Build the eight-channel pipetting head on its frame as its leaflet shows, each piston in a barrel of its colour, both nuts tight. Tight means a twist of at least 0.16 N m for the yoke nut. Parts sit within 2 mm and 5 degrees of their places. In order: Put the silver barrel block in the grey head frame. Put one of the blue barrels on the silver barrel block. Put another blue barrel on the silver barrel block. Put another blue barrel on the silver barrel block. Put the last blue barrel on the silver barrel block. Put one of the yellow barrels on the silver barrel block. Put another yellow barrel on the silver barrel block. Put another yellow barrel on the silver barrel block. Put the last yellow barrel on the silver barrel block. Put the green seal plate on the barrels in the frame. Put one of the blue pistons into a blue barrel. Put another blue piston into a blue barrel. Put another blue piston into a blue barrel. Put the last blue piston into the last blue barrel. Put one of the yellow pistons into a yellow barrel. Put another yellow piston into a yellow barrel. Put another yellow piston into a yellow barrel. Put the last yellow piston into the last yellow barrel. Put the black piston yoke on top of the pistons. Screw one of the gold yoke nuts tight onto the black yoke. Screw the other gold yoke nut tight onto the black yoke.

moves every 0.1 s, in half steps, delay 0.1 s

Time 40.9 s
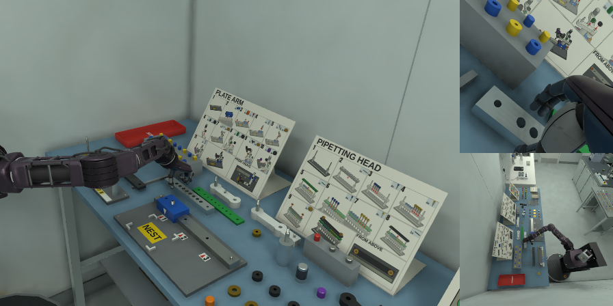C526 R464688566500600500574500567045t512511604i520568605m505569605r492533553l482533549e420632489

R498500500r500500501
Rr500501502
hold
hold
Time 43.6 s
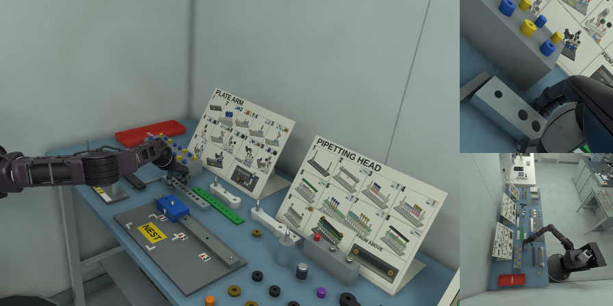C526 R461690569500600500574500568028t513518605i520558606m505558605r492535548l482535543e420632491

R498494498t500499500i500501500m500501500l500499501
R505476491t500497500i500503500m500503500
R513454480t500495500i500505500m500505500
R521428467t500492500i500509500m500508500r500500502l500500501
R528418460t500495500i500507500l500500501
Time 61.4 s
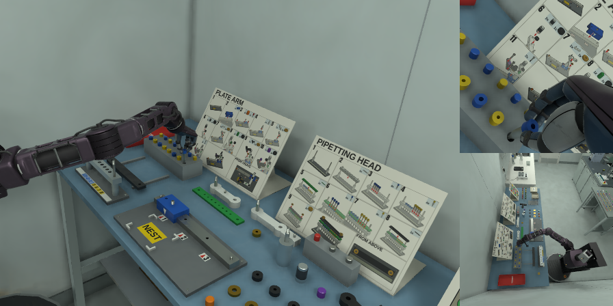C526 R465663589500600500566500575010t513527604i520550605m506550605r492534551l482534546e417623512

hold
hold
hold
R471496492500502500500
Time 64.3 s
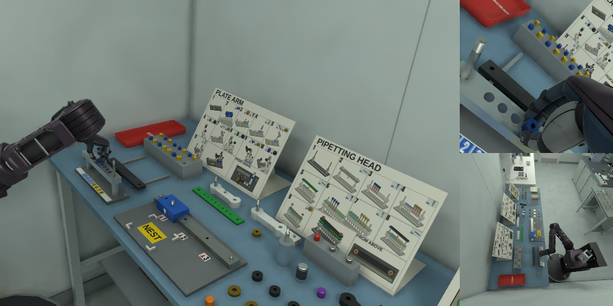C526 R393669570500600500576500565010t513527604i520550605m506550605r492534550l482534545e408602499

R503476505t500498500i500502500m500502500e491488489
R515458510t500496500i500504500m500504500e491486480
R547464527500496500500t500492500i500509499m500510499r500500501l500500501e500500484
R577484543500494500500t500492500i500508500r500500502l500499502e513520496
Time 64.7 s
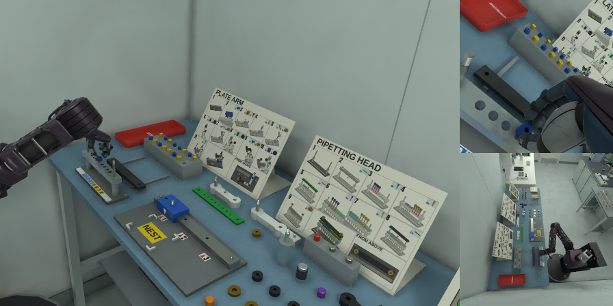C526 R395664571500600500576500565016t513524604i520553605m506553606r492534550l482534545e407600498

R598500552500494500500t500496500m500505500r500500503l500499503e519528509
R601506555500494498500e520530517
R601506557500494498500l501499502e519530525
R601508555500494498500r500500502l500500501e516530533
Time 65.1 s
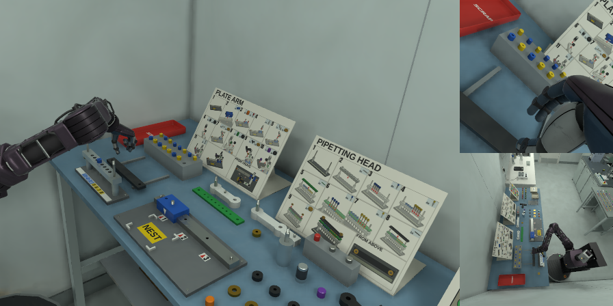C526 R415664581500600500573500569028t513518604i520559605m506560606r492534553l482533548e410605499

R601506555502492498500l500500501e513528538
R601506555502492498500l500500501
R601506557502494498500r500500501
R597510554500494498500
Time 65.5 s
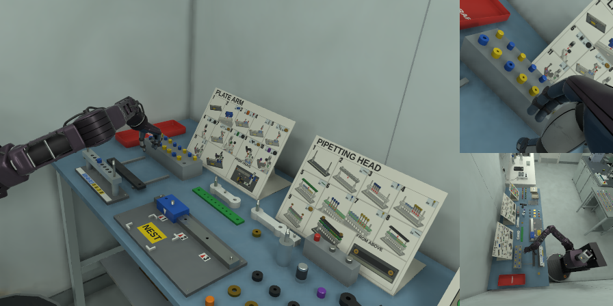C526 R436665592499600500569501572028t513519604i520559605m506559606r492534555l482533550e413610506

R588520549500494498500
R573530541
R545540527502498498500
R516542512
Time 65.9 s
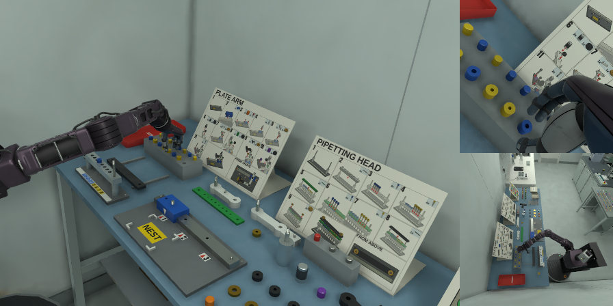C526 R453670601499600500567501575028t513519604i520559605m506559606r492534555l482533550e415620519

R500528502e501508504
R496512499500500498500
hold
hold
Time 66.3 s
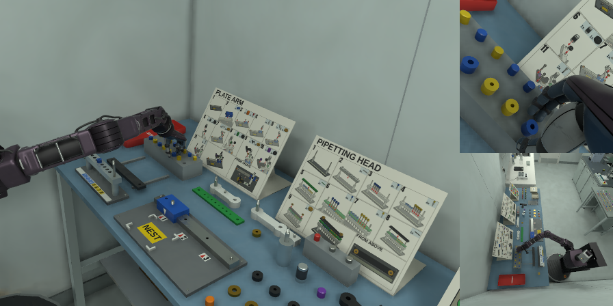C526 R454675601500600500566500575028t513519604i520559605m506559606r492534555l482533550e415623521

R498498500
Rt500512500i500489500m500489500
Rt500504499i499498499m500497499
Rt500507499i499496499m500496499r500500498l501500498
Rt500506498i499497499m500496498
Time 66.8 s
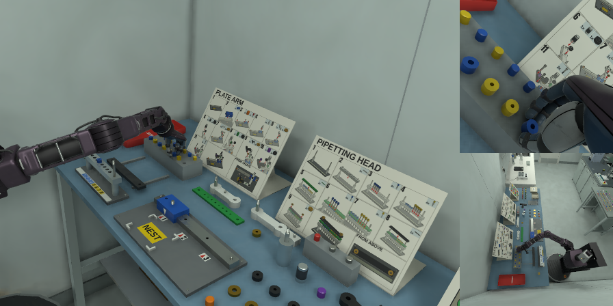C526 R454675602500600500566500575016t513525604i520554605m506554605r492534555l482533550e415623521

Rt500506499r500500498
Rr500500498l500500498
Rr500500498
Rr500500498l500500498
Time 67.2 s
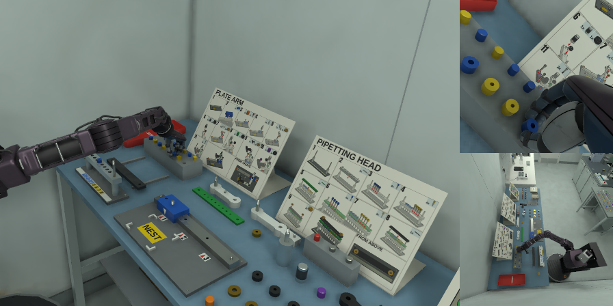C526 R454675601500600500566500575012t513527604i520552605m506551604r492534552l482533547e415623521

R498492500r500500498l500501498
R498478500
R498458502r500501499
R496438501
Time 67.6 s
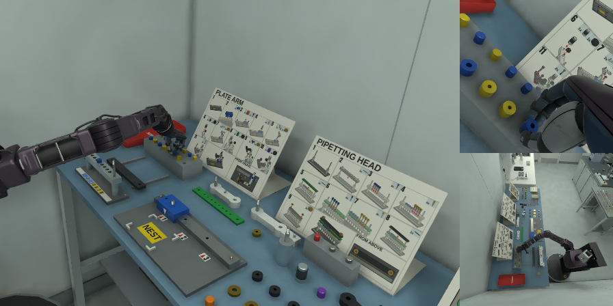C526 R454671602500600500566500575012t513527604i520552605m506551604r492534550l482534545e414622521

R496432499t500504499
R496438499
R498458500
hold
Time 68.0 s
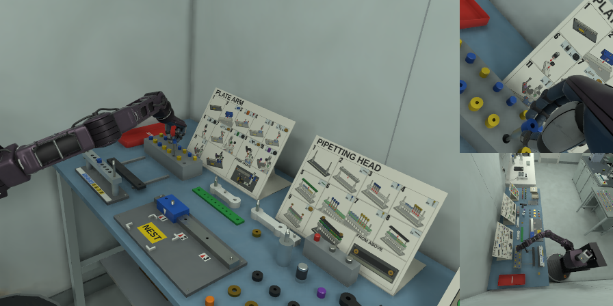C526 R454660602500600500566500575012t513527604i520552605m506551604r492535550l482534545e413618521

R498494500
hold
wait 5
R473494488
R447492476500502500500e498466457
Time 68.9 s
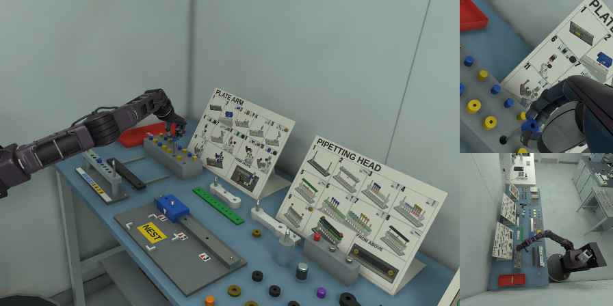C526 R454659601500600500566500575012t513527604i520552605m506551604r492535550l482534545e413618521

R416488462500504500500
R401486456500506500500
R392486452500508500500
R392488452498508500500
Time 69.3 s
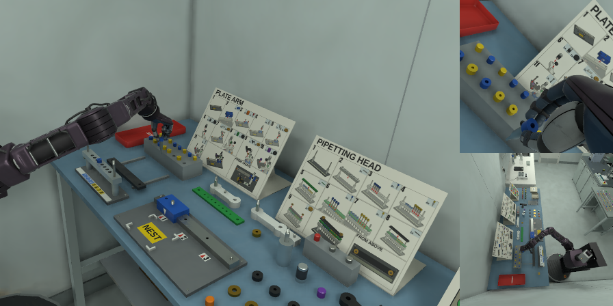C526 R440657595501600501568499573012t513527604i520552605m506551604r492535550l482534545e412610511

R391488454498506502500e482462459
R389486454498506502500e477460464
R390486452500506502500e476462470
R390488452498506502500e475464474
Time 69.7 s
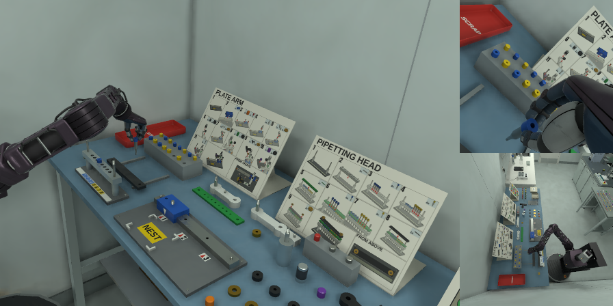C526 R418655586501600501572499570012t513527604i520552605m506551604r492535550l482534545e408602502

R392488452498506502500e472464482
R395490457498506500500
R416504466498506500500
R447518478
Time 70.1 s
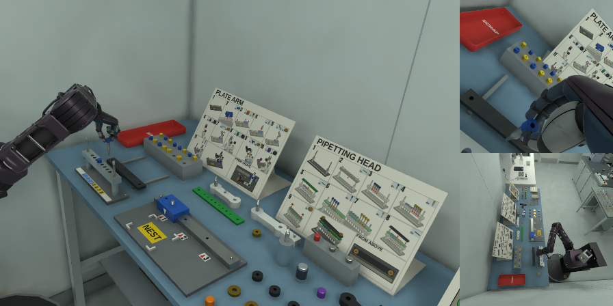C526 R397653576501600501575499567011t513527604i520552605m506551604r492535550l482534545e403595498

R473530490
R488538496500500502500
R494550497
R496558497e513516522
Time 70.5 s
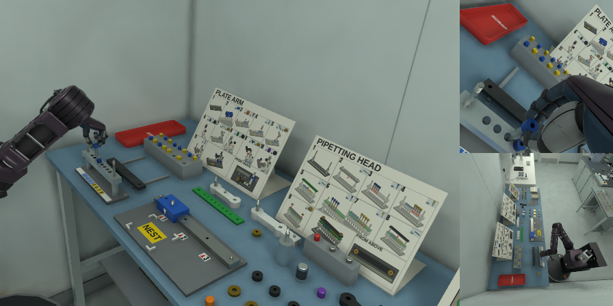C526 R390658573501600500576499565011t513527604i520552605m506551604r492535550l482534545e402594500

R498554500e511514522
R498540500
R498520500t501504499i500498499m499499500
hold
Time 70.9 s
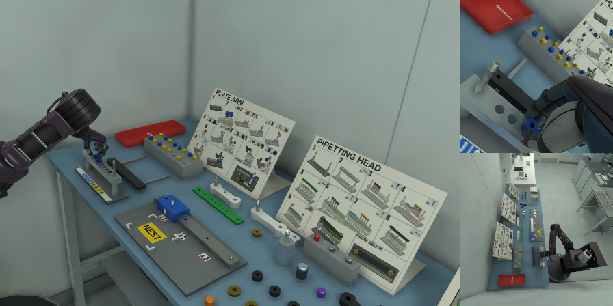C526 R390668573500600500576500566011t513527604i520552605m506551604r492535550l482534545e405597504

R496500499i500497499
Rt500503499i500498500m500499500
Rt500502500
Rt500501500i500499500
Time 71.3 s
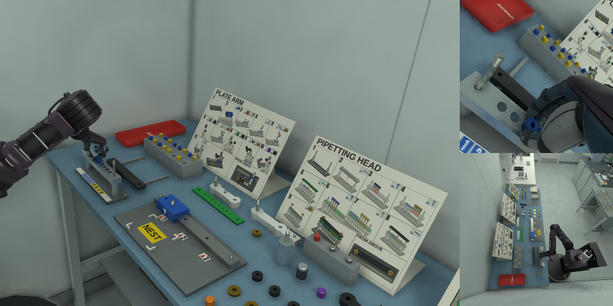C526 R390669573500600500576500565011t513528604i520552605m505551605r492535550l482534545e405598504

Rt500499500i500500499m500500499
R501488504t500498500i500502500m500502500
R505464509t500496500i500504500m500505500
R523458525500498500500t500494500i500506500m500507500r500500501l500500501
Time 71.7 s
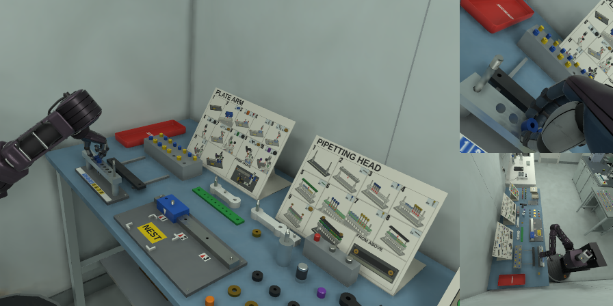C526 R390668573500600500576500566014t513526604i520553605m505552605r492535550l482534545e405597504

R547472551500496500500t500494500m500506500r500499502l500499502
R569494572500494500500r500499504e512518530
R577504582500494500500t499497500r500499504l500499502e512522542
R579506584500494498500e512528546
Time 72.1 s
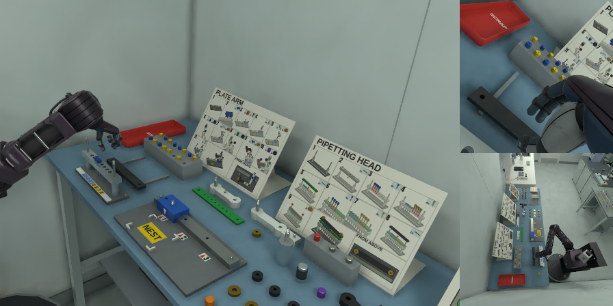C526 R401663584500600500574500568026t513521604i520559605m505559605r492534553l482533547e406598505

R579508582500494498500l500500501e511532552
R579508582502492498500l500500501e508534556
R577506582502492498500r500500501l500500501
R577506582502494498500i499501501l500500502
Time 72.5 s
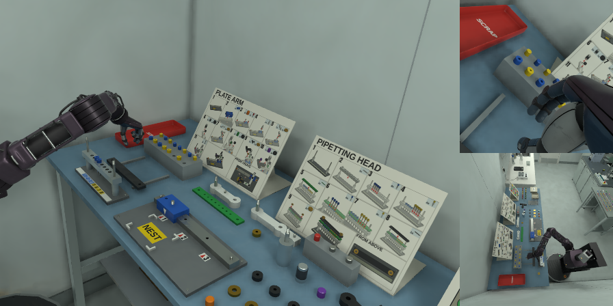C526 R417665600499600499570501571027t512519604i520559605m505559605r492534555l482532548e408604516

R577508582502494498500
R574514579502494498500
R563526569500494498500
R544536549
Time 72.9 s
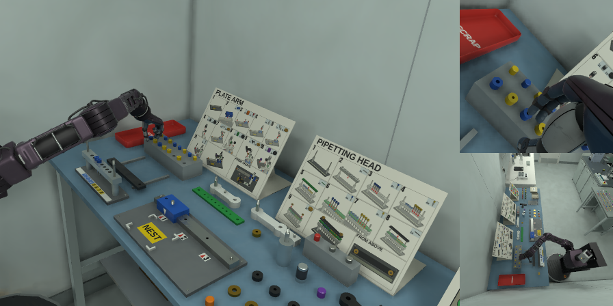C526 R433667616499600500567501574028t512519604i519560606m505559605r492534556l482532550e408615530

R521542523e496530528
R505534507
R496518501
R496506501
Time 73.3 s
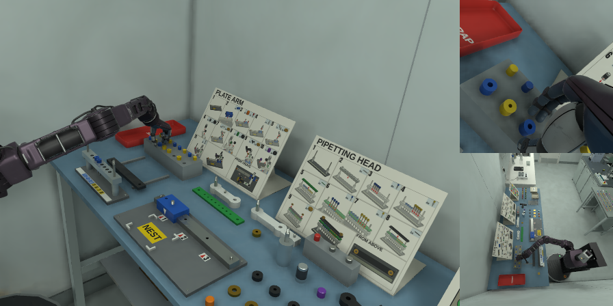C526 R437674620500600500566501575028t512519604i519560606m505559605r492534556l482532550e407622537

hold
hold
Rt500505501i500493500m500495501
Rt500511501i500488500m500489501
Rt500507500i500495499m500494500
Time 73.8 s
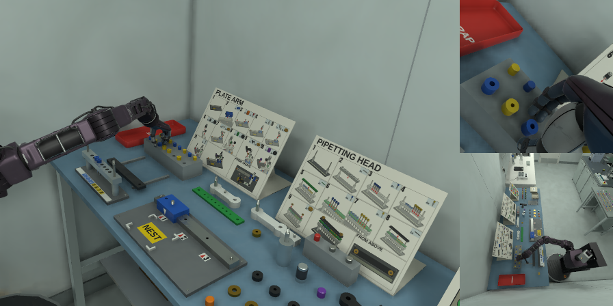C526 R437675621500600500566500575026t512520604i519559606m505558605r492534556l482532550e407622537

Rt501507499i500495499m500496499r500500499l501500499
Rt501507497i500495498m500497498r500500497l501500498
Rt501506498
R496496499t500505499l500500498
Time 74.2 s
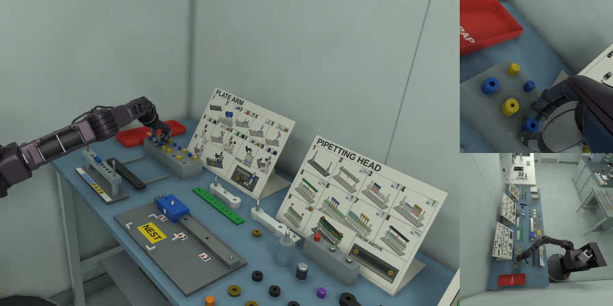C526 R437675621500600500566500575011t513528604i520551605m505551605r492534554l482532549e407622537

R498484500r499500498l500500498
R498468500i499496499r499500498
R496448499r500500498l500501498
R496432499
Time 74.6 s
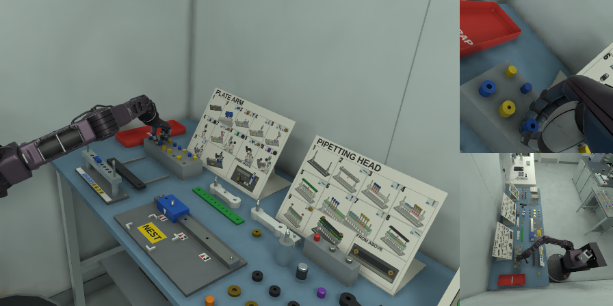C526 R437672621500600500566500575011t512527605i520550605m505550605r492534552l482533547e407621537

R496434499
R496448501t501506498r500501499l500501499
R498470500
R498488500
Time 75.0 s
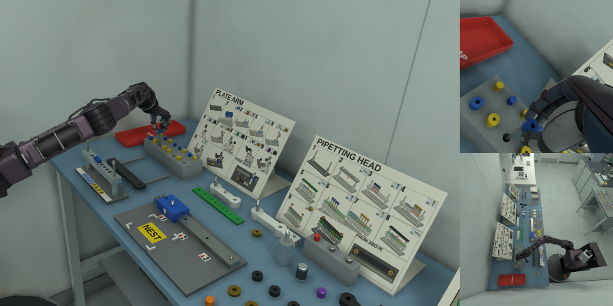C526 R437660621500600500566500575011t512527605i520550605m505550605r492534550l482534545e405617537

hold
hold
R478496483e503480476
R456492466500502500500e506462454
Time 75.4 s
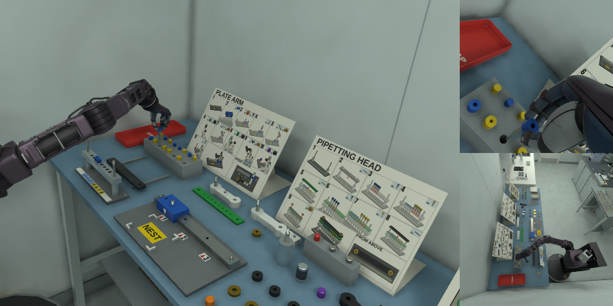C526 R437659621500600500566500575010t512527604i520551605m505550605r492535550l482534545e405617537

R435488444500504500500e507450434
R421488432500506500500e504448430
R413488427500508500500e498450429
R412486425500508500500e493454434
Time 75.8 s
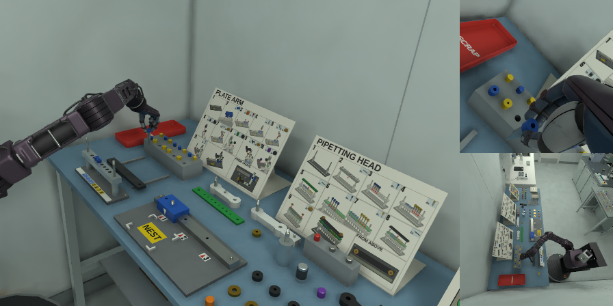C526 R426657611501600500568499573010t512527604i520551605m505550605r492535550l482534545e406607526

R412486425498506502500e490458440
R412486425498506502500e487460446
R412488425498506502500e483462449
R411488427500506500500e480464453
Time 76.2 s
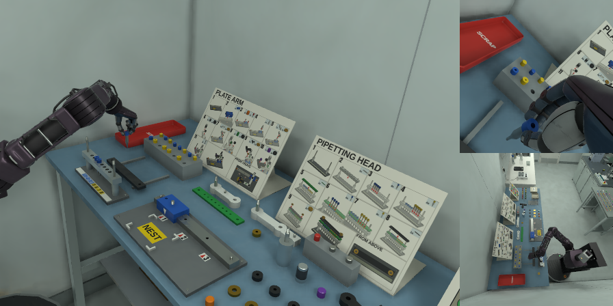C526 R408655596501600501571499570010t512527604i520551605m505550605r492535550l482534545e404598513

R411490427498508502500e478466456
R417492430498506502500e477470464
R439506449498504502500
R462522468
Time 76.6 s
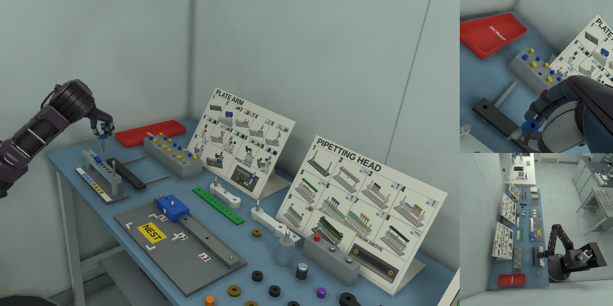C526 R391653581500600501575499567010t512527604i520551605m505550605r492535550l482534545e400592504

R482534487498502500500
R492540497
R496548499
R496556499500500502500
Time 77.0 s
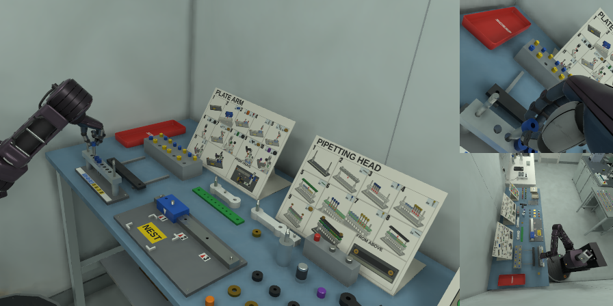C526 R387659577501600500576499565010t512527604i520551605m505550605r492535550l482534545e400591505

R496552499
R498540500
R498520500
hold
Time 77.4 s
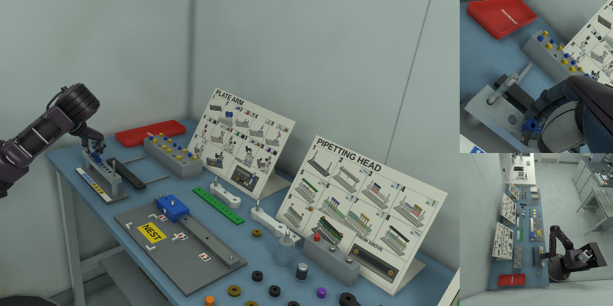C526 R387669577500600500576500565010t512528604i520551605m505550605r492535550l482534545e402595510

hold
Rt501504499i499497499
R498496502t500501500i500499500m500499500
R501476506t500499500i500501500m500501500e489486490
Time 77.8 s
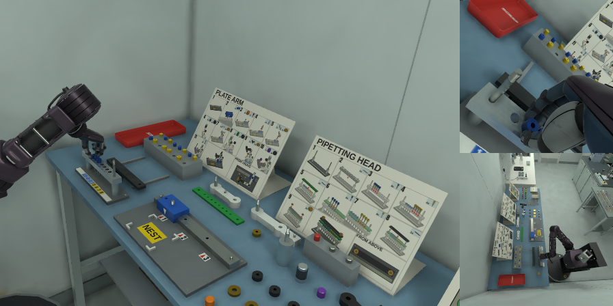C526 R386669577500600500576500565010t513528604i520551605m505550605r492535550l482534545e403596510

R510458518500498498500t500497500i500503500m500504500
R530462547500496498500t500495500i500505500m500506500
R550484576500494500500t500493500i500508500m500508500r500500502l500499502
R563502596500494500500e509526550
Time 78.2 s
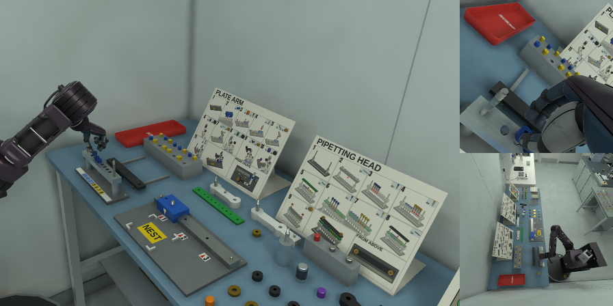C526 R389663581501600500575499566017t512524604i520553605m505553605r492535550l482534545e401594509

R565506598500494500500t500497500l500499503e508528558
R563506596500494500500r500500502l501499502e505532561
R563506596502494498500l501499502e505538563
R565508598502494498500r500500502l500500501e501544567
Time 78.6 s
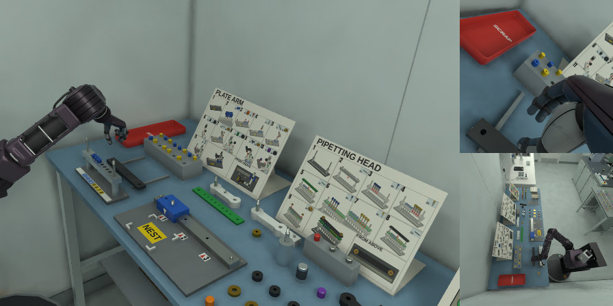C526 R404664602499600499571501570028t512519604i520560605m505559605r492534552l482533548e403602524

R565508598502492498500l500500501e498550570
R563508596502492498500r500500502l500500501e492554574
R561508596502494498500l500500501e485562581
R554516586502494498500e481566578
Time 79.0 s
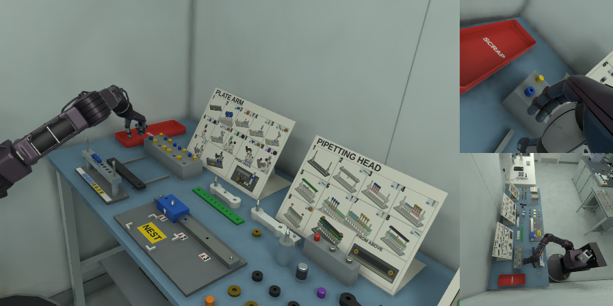C526 R416666619499600500568501573028t512519604i520560605m505559605r492534554l482533549e403610535

R547530571r500499501
R528540544
R510544518
R500528502
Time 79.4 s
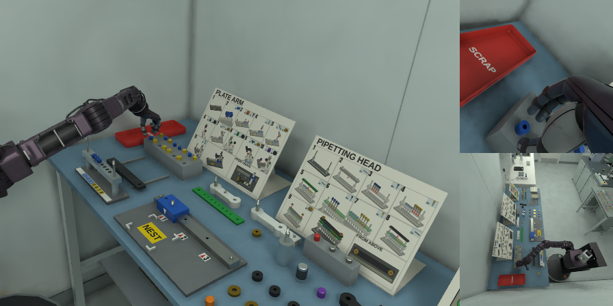C526 R425671633499600500566501575028t512519604i520560605m505559605r492534556l482533550e399622549

hold
hold
R498500502500498500500
hold
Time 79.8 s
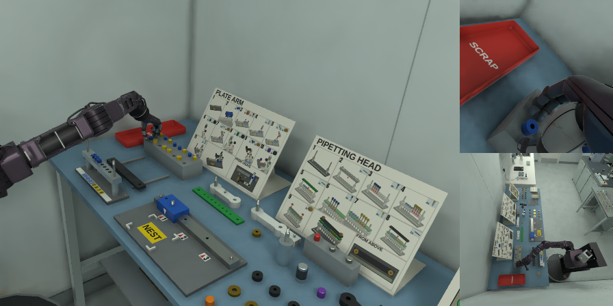C526 R426675634500600500566500575028t512519604i520560605m505559605r492533556l482533550e399624549

hold
hold
Rt500511500i500488500m500489500
Rt501504500i499498500m500499500r500500499
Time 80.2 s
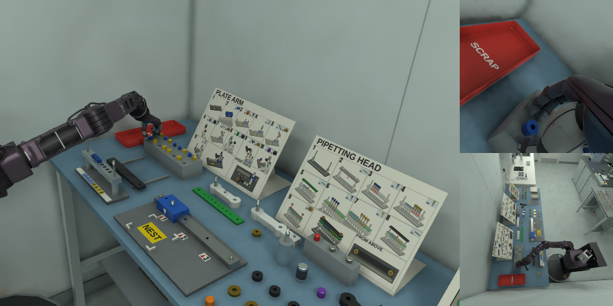C526 R426675634500600500565500576027t512519604i520559605m505559605r492533556l482533550e399624549

Rt500504500i500496500m500497500r499500500
Rt500505500i500495500m500495500
Rt500504500i500494500m500496500
Rt500505500i500494500m500495500
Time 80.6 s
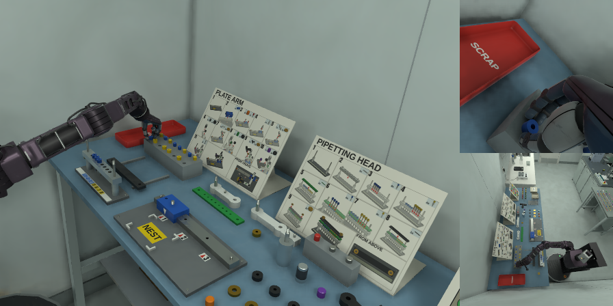C526 R426675634500600500565500576014t513526605i520552606m505553605r491533556l482533550e399624549

Rt500503499i499498499m500500499
Rt501507498i499496499m500498499r500501498l501500499
R498492500r501500497l501500498
R498478500t500507498i499496499m500496499
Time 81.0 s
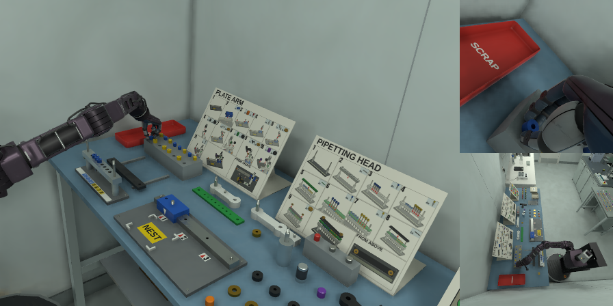C526 R426675634500600500565500576011t513527605i520550606m505552605r491534555l482533549e399624549

R498458500r500500498l500500498
R496438499r500500498l500500498
R496432499r500500498
R496440499
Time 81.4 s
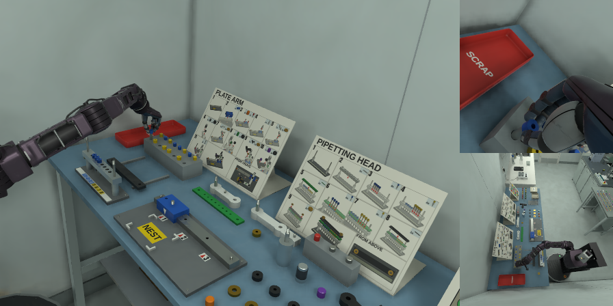C526 R426665634500600501566500576010t513528605i520550606m505551605r492533552l482533547e398622549

R498460500
R498480500r500501499l500501499
hold
hold
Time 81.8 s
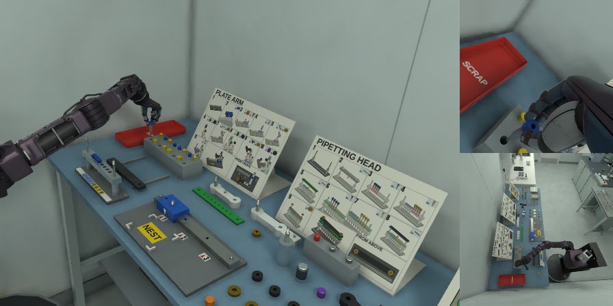C526 R426659634500600500565500576010t513528605i520550606m505551605r492534551l482533546e397619549

R483496479500502498500e508472475
R464492457500504498500r499501499
R445488432500506500500
R433486418500506502500
